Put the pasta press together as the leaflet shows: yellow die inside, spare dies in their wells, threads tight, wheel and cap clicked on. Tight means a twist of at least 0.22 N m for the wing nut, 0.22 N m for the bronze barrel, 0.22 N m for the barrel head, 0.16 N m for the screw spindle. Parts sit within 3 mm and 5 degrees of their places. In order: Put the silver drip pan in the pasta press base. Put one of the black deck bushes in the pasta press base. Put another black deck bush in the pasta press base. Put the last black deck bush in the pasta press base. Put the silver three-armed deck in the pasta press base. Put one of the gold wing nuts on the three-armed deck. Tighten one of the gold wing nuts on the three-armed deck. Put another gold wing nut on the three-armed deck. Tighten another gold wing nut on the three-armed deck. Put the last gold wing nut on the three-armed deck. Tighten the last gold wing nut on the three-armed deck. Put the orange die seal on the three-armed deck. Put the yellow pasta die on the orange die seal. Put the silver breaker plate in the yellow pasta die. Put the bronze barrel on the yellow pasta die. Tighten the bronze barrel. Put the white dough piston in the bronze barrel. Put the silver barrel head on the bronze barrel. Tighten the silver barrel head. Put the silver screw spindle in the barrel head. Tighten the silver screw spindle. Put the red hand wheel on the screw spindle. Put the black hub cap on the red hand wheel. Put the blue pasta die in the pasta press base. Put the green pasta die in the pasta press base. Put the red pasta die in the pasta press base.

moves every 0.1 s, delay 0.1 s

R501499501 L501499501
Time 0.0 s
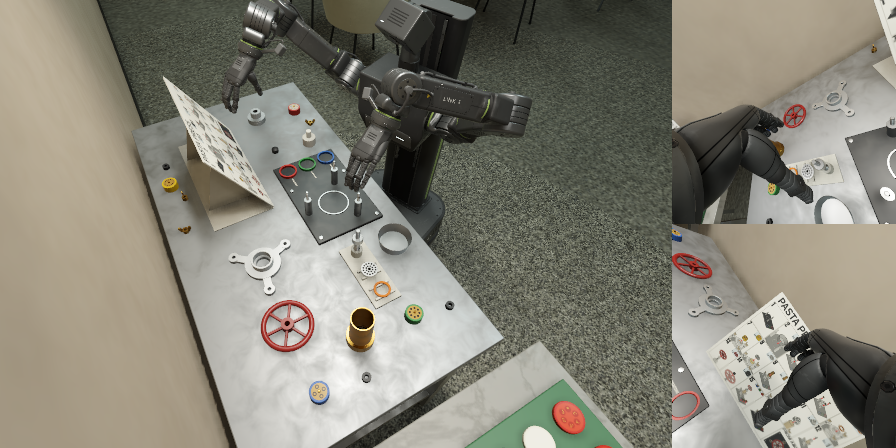C554 R438660473500600499436500423081t513490603i518589604m503589605r489590602l476588586e454644562 L515659404500600500564500577081t513510603i518411604m503410605r489410602l476412586e600642434

Lt500501500i500498500
Lt500507497i500492496m500495498r500498499
Lt500514493i500488493m500490494r500492496l500496497
Lt499517489i500483489m500483488r500486492l499491493
Lt499515488i500484488m500487490r500485490l498485486
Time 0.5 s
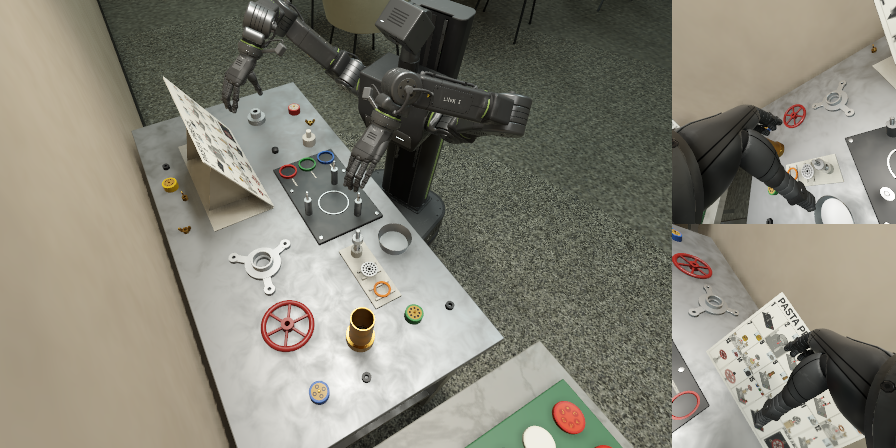C554 R438660473501600500436500423081t513490603i518589604m503589605r489590602l476588586e455644562 L515659405500600500564500577081t513523597i518402600m503401600r489403598l477410584e600642434

Lt499508493m500491493l498487488
Lt501504495m500494495r500494495
Li500497496m500496497r500495495
hold
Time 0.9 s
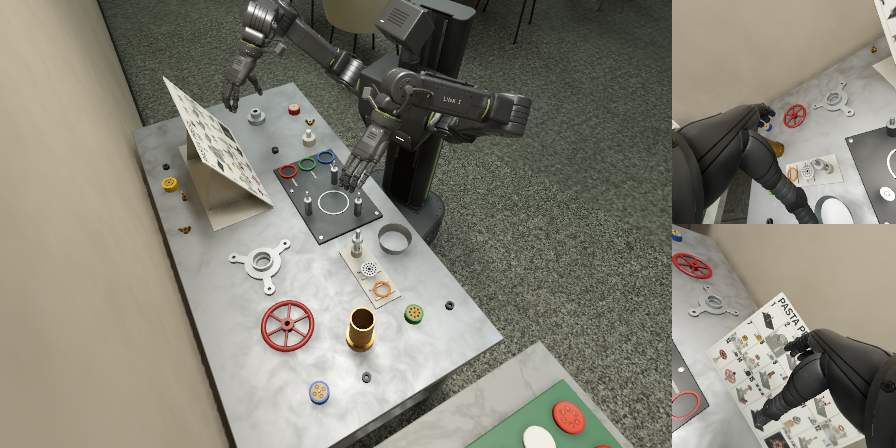C554 R438660473501600500436500423081t513490603i518589604m503589605r489590602l476588586e455644562 L515659405500600500564500577081t512531590i518391591m503391592r489392591l475399575e600642434

L504504501i500499499l500497497
L508511500500499500500e510499502
L514521500500497500500l499497496e518499505
L519529499500496500500l499497497e524501504
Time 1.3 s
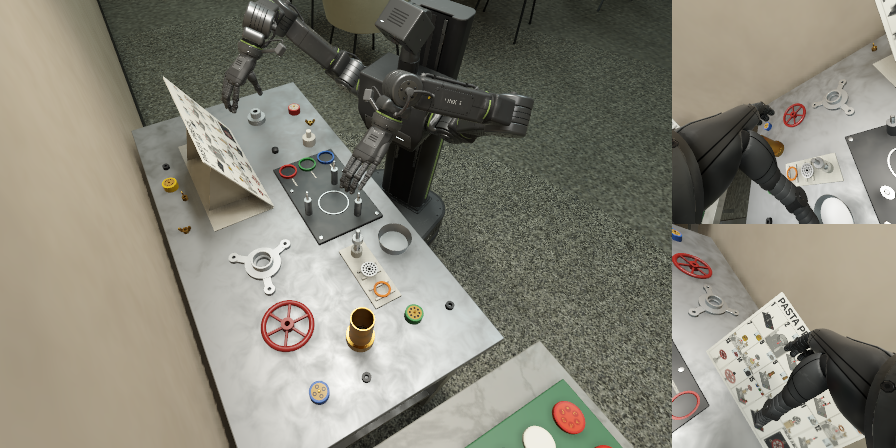C554 R438660473501600500436500423081t513490603i518589604m503589605r489590602l476588586e455644562 L516661404500600500564500577081t513531589i518390589m503390591r489389587l475397572e601643434

L524536499500496500500
L527541498500495500500
L529544497500495500500
L530546497500495500500
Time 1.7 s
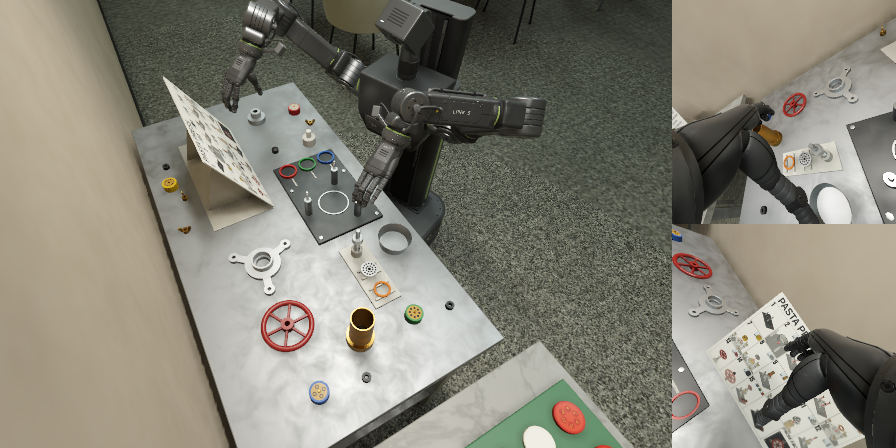C554 R438660473501600500436500423081t513490603i518589604m503589605r489590602l476588586e454644562 L524674403500600499559501580081t513531589i518390589m503390591r489389587l474395570e612646433

L531545498500495500500e530522495
L531545499500495500500
L530546500501495500500
L526548500501496500500
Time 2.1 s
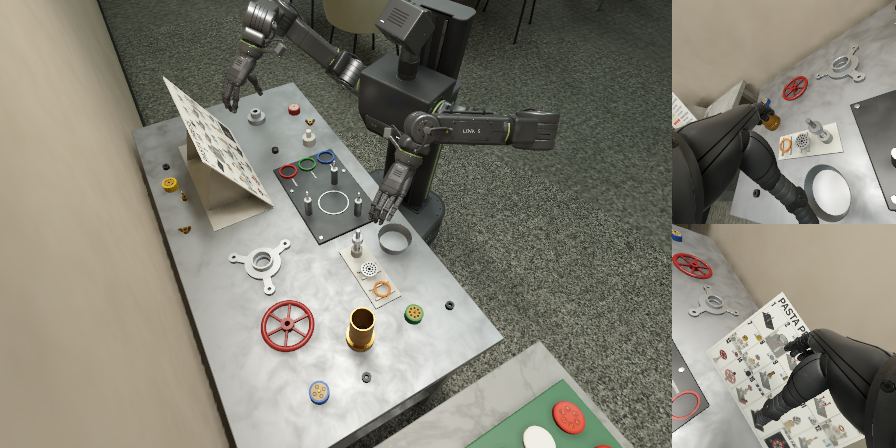C554 R438660473501600500436500423081t513490603i518589604m503589605r489590602l476588586e454644562 L533687403499600499555501583081t513531589i518390589m503390591r489389587l474395570e620651432

L521547499501497500500e519531491
L516544499500498499500e514529491
L511537500
R500500501 L508529501
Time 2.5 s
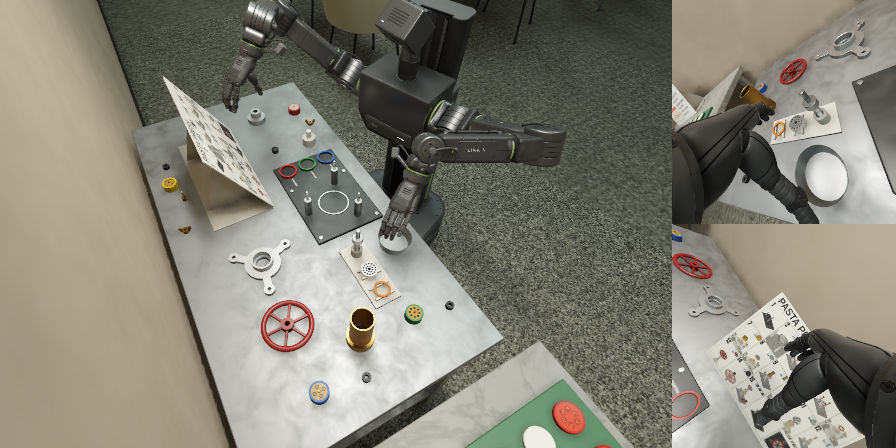C554 R438660473501600500436500423081t513490603i518589604m503589605r489590602l476588586e454644562 L539702402499600500553501585081t513531589i518390589m503390591r489389587l474395570e627661430

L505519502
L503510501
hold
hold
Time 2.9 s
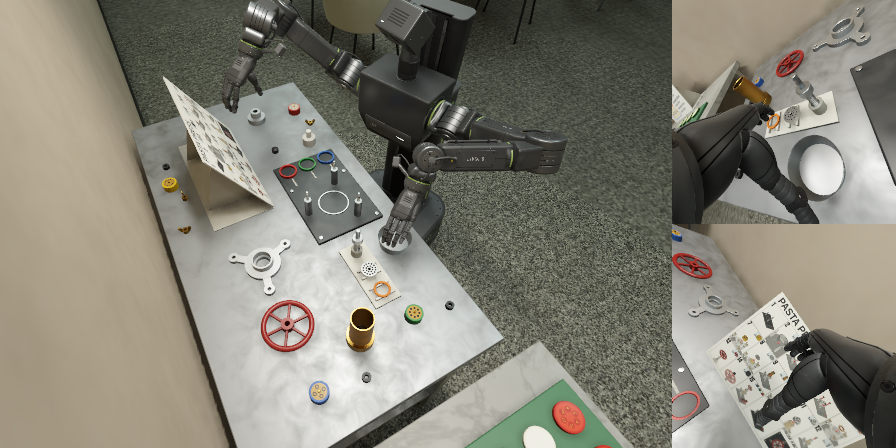C554 R438660473500600500436500423081t513490603i518589604m503589605r489590602l476588586e454644562 L541708402500600499552501585081t513531589i518390589m503390591r489389587l474395570e629666428

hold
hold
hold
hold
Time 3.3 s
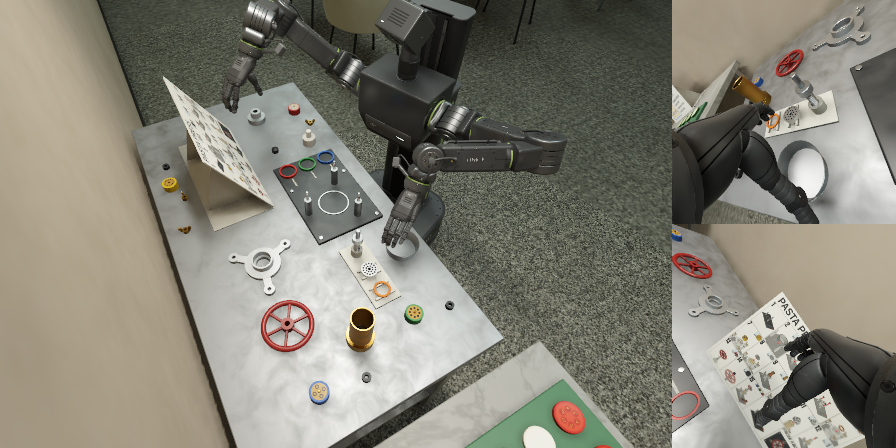C554 R438660473500600500436500423081t513490603i518589604m503589605r489590602l476588586e454644562 L541708402500600499552501585081t513531589i518390589m503390591r489389587l474395570e629666428

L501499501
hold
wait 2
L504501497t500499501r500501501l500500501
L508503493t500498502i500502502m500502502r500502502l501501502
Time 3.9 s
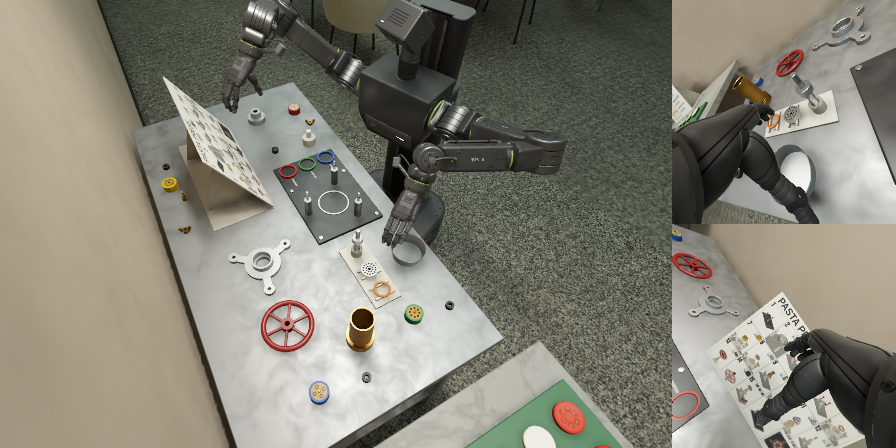C554 R438660473500600500436500423081t513490603i518589604m503589605r489590602l476588586e454644562 L541708402500600499553501585081t513531589i518390589m503390591r489389587l474395570e630666428

L513505487t500497503m500501501
L517508483t499499502m500502502l501501502e513521500
L519512482500500501500t500497502i500502501m500501500r500501501
L519518482t500493505i500505503m500503501r500502502l500501502
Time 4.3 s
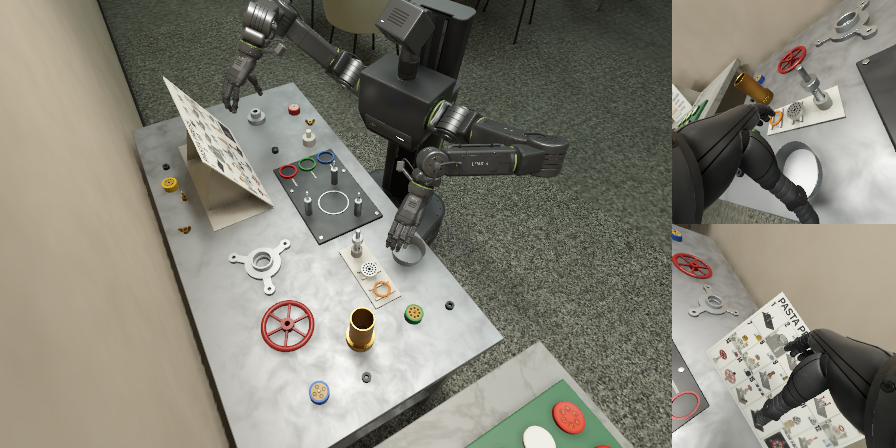C554 R438660473501600500436500423081t513490603i518589604m503589605r489590602l476588586e454644562 L544710399500600500553500585081t513529591i518392591m503391592r489391589l475396571e632669428

L514525487t500499501i500501501m501500500
L509530492t500496502i500503502m500501501r500502502l500501501e506520498
L504531497t500503498i500500501m500500501e502517497
L502528500t500499500i500502501r500502501l501501501e501515497
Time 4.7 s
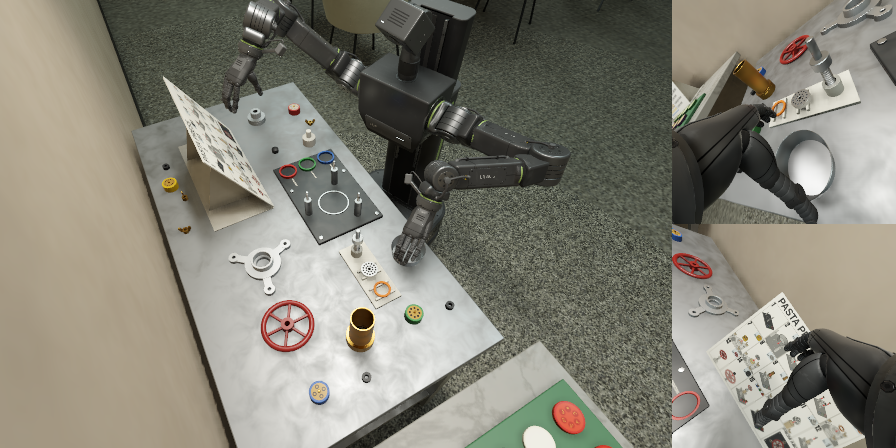C554 R438660473500600500436500423081t513490603i518589604m503589605r489590602l476588586e455644561 L549717394499600500553501585081t513526594i518394593m504392593r489393591l475398573e636677429

L501522501t500491505i500506503m500503501e500511498
L501517501t500499501i500501501m500500501
L500510501t500495503i500504502m500502501
Lt500492504i500506503m500503501r500505504l501504504
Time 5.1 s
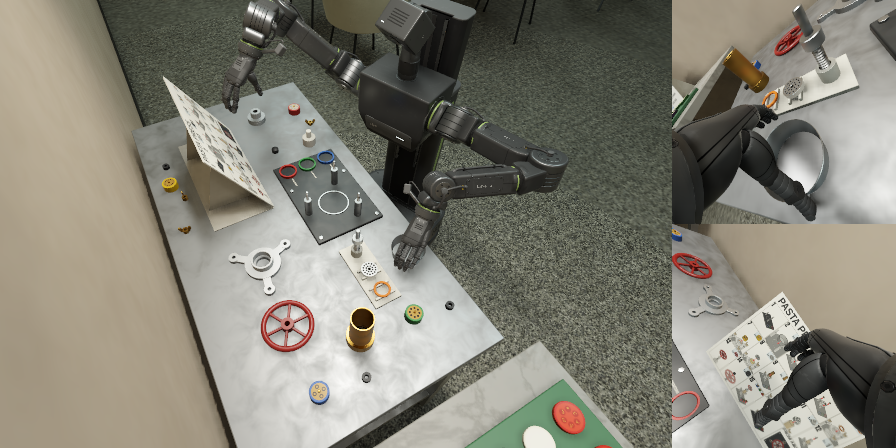C554 R438660473500600500436500423081t513490603i518589604m503589605r489590602l476588586e454644561 L549725393499600500553501585081t513521596i517399596m503394594r490395592l475399574e637681428

Lt500496503i500503502m500502501
Lt500500501i500499500r500505504l501504504
Lt500508496i500493497m500499501r500497498l499497498
Lt500509495i500495497
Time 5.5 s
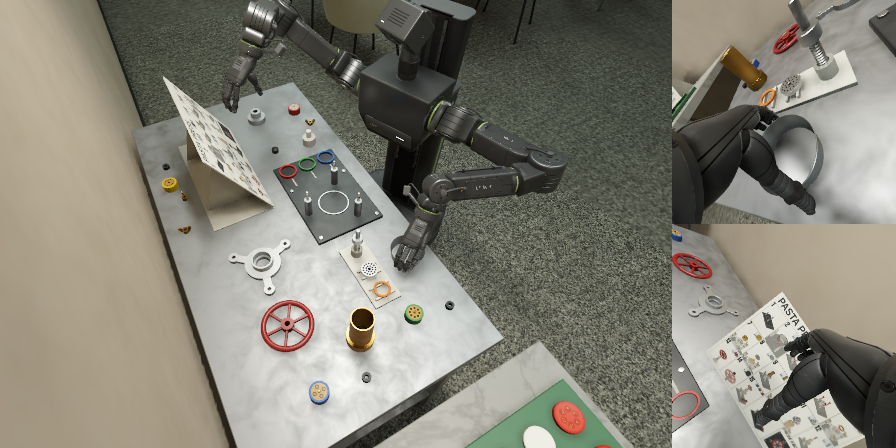C554 R438660473500600500436500423081t513490603i518589604m503589605r489590602l476588586e454644561 L549726393499600500553501585081t513519598i517401598m503396595r490399596l476402578e636681428

Lt500500501i500504503m500504503r500506504l500505504
Lt500489506i500512508m500510507r500513508l501511509
Lt500489506i500512508m500512508r500513507l501511508
Lt500491504i500513506m500512507r500513504l500508505
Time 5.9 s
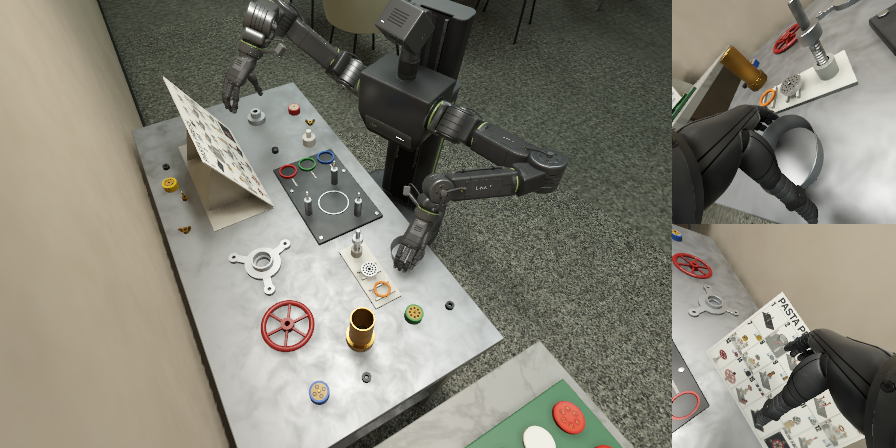C554 R438660473500600500436500423081t513490603i518589604m503589605r489590602l476588586e455644561 L549726393499600500553501585081t513522598i517401599m503399598r490403599l476407582e637681428

Lt500501500i500503501m500513504r500505501
Lt500502498i500508503m500499499l500501501
Lt500495501i500509503m500498498
Lt501487504i500512505m500498499
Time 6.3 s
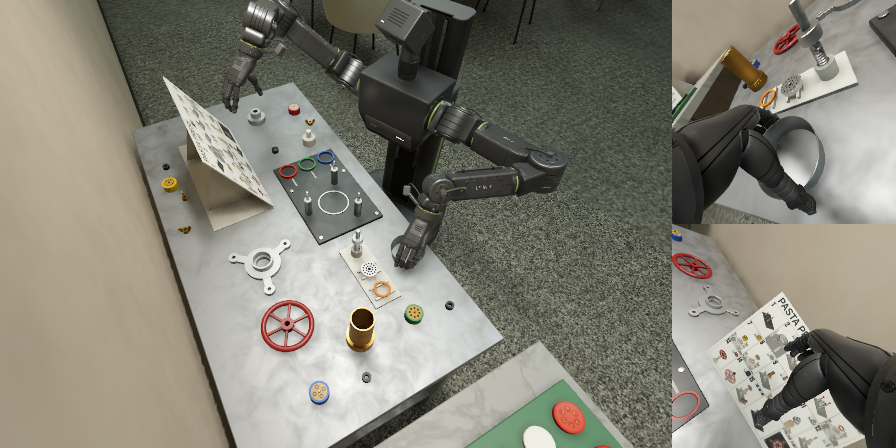C554 R438660473500600500436500423081t513490603i518589604m503589605r489590602l476588586e454644561 L549726393499600499553501585081t513519599i518406602m504413605r490413602l476414587e637681428

Lt501486505i499509504
L501500501t500487504i499512504m500503501r500502500l500501501
Lt500490503i499515505
hold
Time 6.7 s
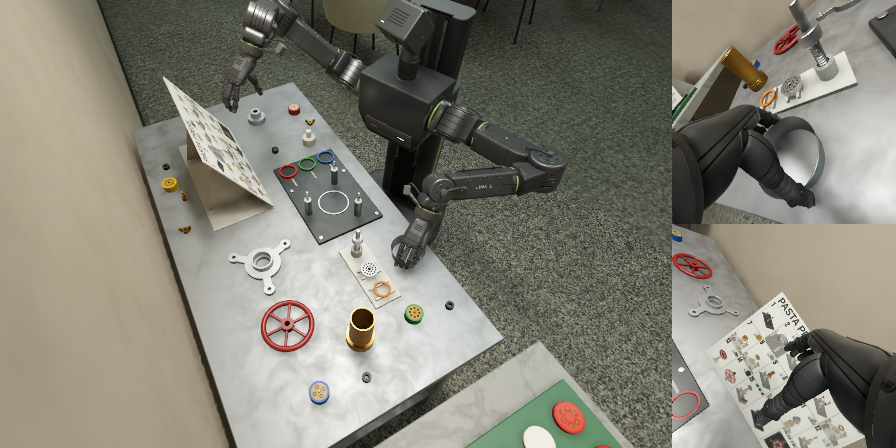C554 R438660473500600499436500423081t513490603i518589604m503589605r489590602l476588586e454644561 L549726393499600499553501585081t513514601i518405602m504411604r490414602l477415587e637681428

hold
L500493500
L501485499
L500473499
L500464500500499499500m500502500r500502501
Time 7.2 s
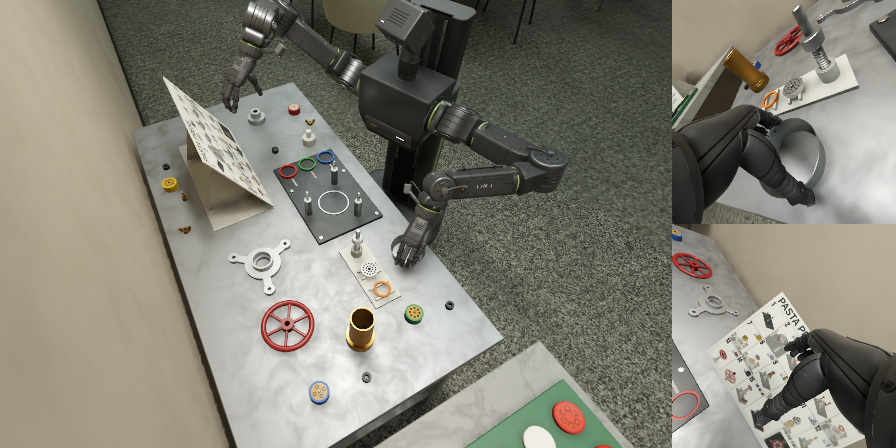C554 R438660473500600500436500423081t513490603i518589604m503589605r489590602l476588586e454644561 L549723393499600500553501585081t514513602i519409603m503411604r489414602l477415587e637681428

L500456501i498509503m500504501r501504501
L500450501
L500448502
L499448504t498493501i498507502m501504500e492478501
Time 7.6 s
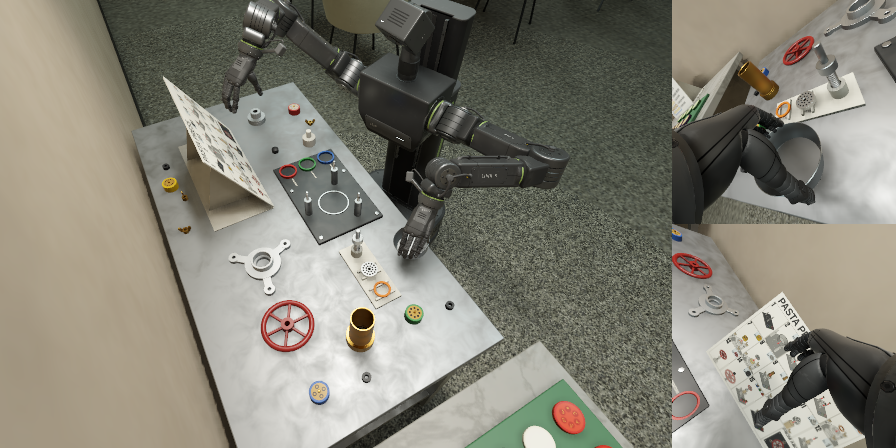C554 R438660473500600500436500423081t513490603i518589604m503589605r489590602l476588586e455644561 L549710393500600500552500586081t514512602i518411604m503411605r489414602l477415587e636678428

L494453512e489475501
L488459521e488471503
L483471531e486470504
L479482538t497495501m501505501e485471503
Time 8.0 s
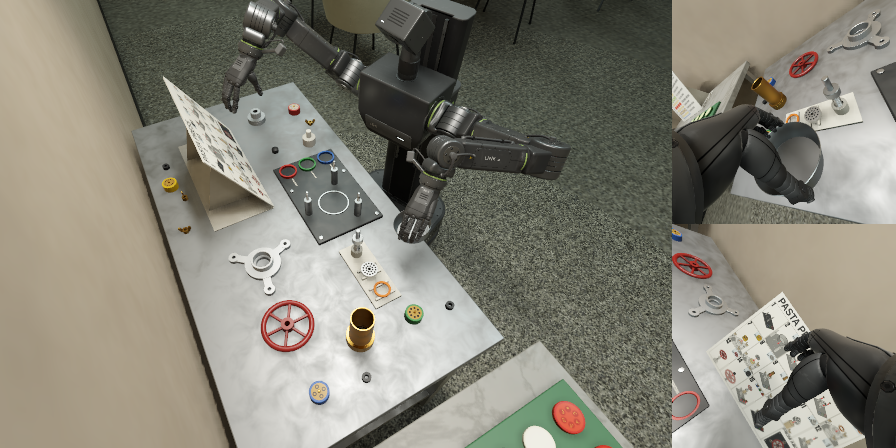C554 R438660473500600500436500423081t513490603i518589604m503589605r489590602l476588586e454644562 L547696397500600500552500585081t514511602i518410604m503410604r489414602l477415587e633671428

L476490542e482473502
L474494543e479470503
L470497541e474466505
L466498537e469465505
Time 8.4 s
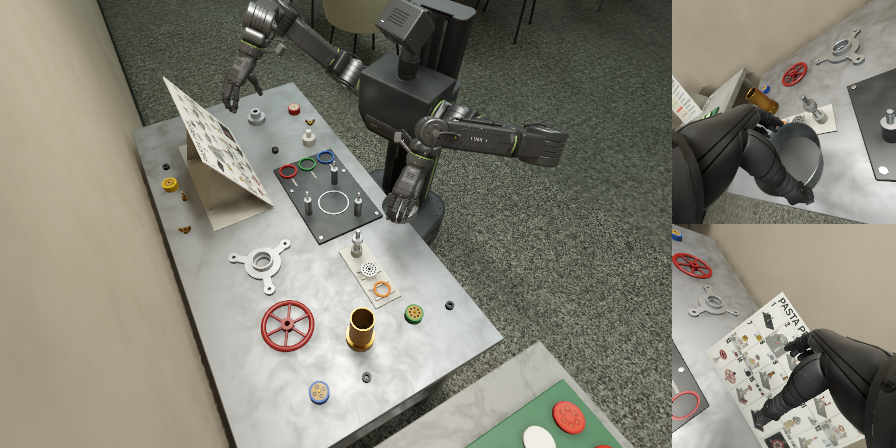C554 R438660473500600500436500423081t513490603i518589604m503589605r489590602l476588586e454644562 L540692409500600499552501586081t513512602i518410604m503411605r489414602l477415587e628662430

L462499533e463467504
L459500529e458471503
L456500527t497494501i498506502r502505501e454471505
L455500526e453469511
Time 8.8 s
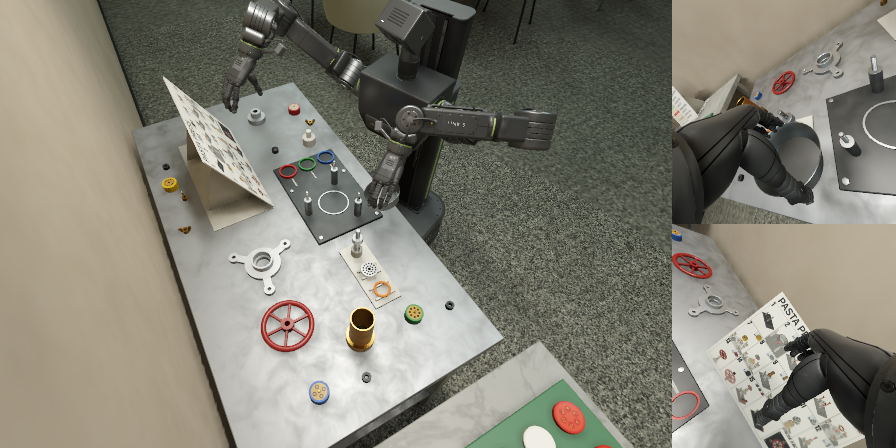C554 R438660473500600500436500423081t513490603i518589604m503589605r489590602l476588586e454644562 L528693420500600499552500586081t513512602i518410604m503411605r489414602l477415587e617651431

L455500526e452470513
L456501526e451476513
L456500526e451482511
L456501526e451487510
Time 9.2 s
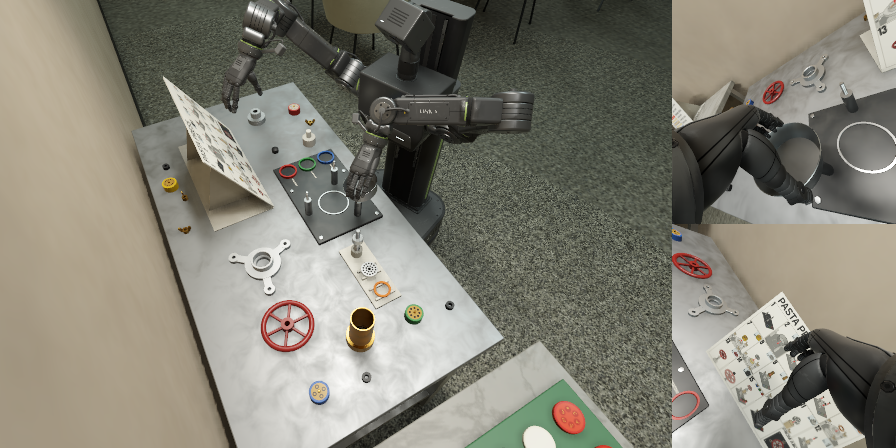C554 R438660473500600500436500423081t513490603i518589604m503589605r489590602l476588586e454644561 L513693428500600500552500586081t512511602i518410604m504410605r489414602l477415587e602641435

L457504525e452490510
L461508523e455494510
L470516518
L481523512t498495501i498505502m500506501
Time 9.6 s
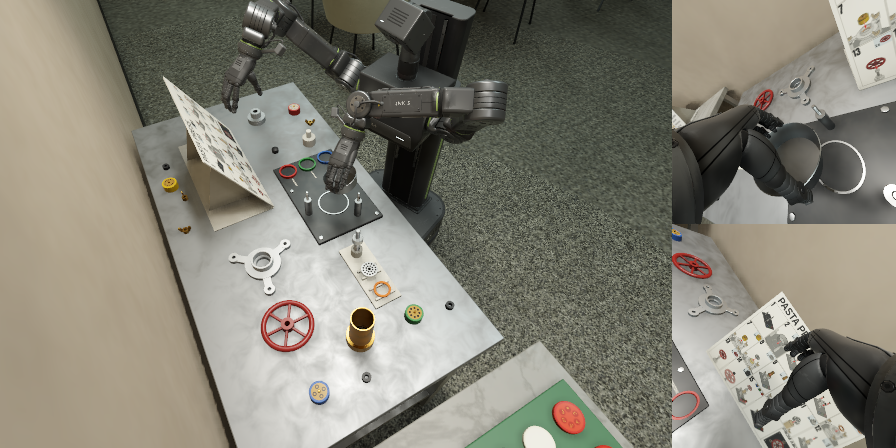C554 R438660473500600500436500423081t513490603i518589604m503589605r489590602l476588586e454644562 L500695436500600500552500586081t512511602i518410604m504410605r489414602l477415587e587637438

L491525506
L497522503
L500515501
hold
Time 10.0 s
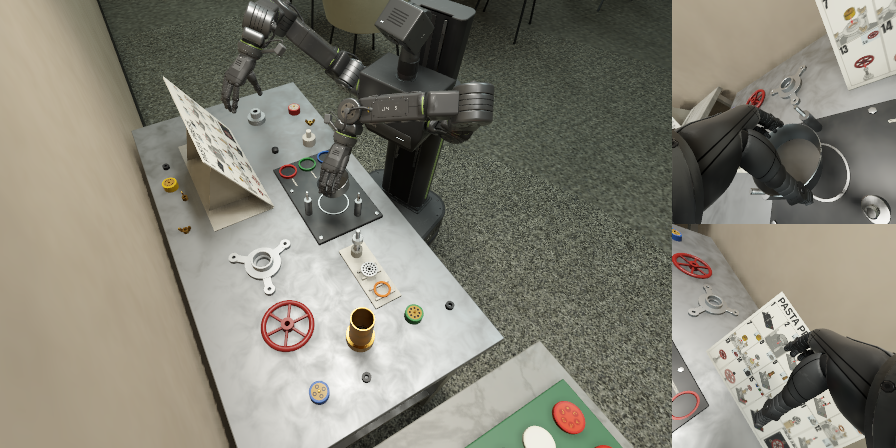C554 R438660473501600500436500423081t513490603i518589604m503589605r489590602l476588586e455644562 L496703438500600500552500586081t512512602i518411604m503411605r489414602l477415587e580639438

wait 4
Lt499495501m501506501r502506501
hold
hold
L502499500
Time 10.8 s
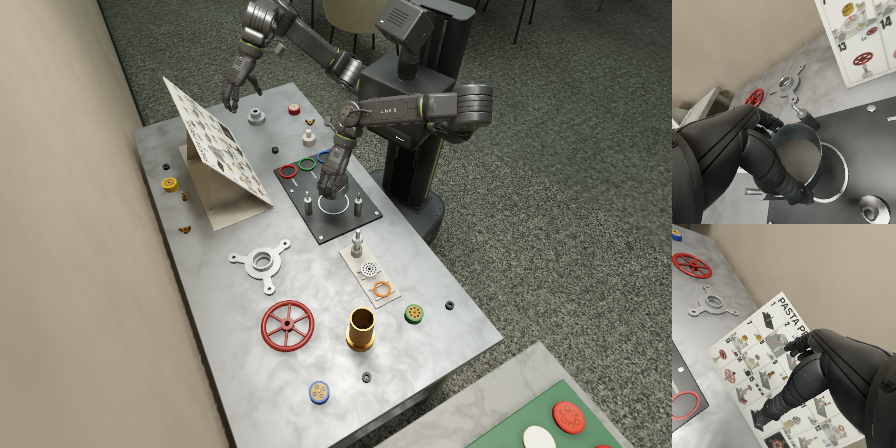C554 R438660473501600499436500423081t513490603i518589604m503589605r489590602l476588586e454644562 L496704438500600500552500585081t513512602i518411604m504411605r490415602l477415587e580639438

hold
hold
L501499500
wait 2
L501501501500500502500
L502504501500500505500
L502506501501500508500
L503508501501500510500
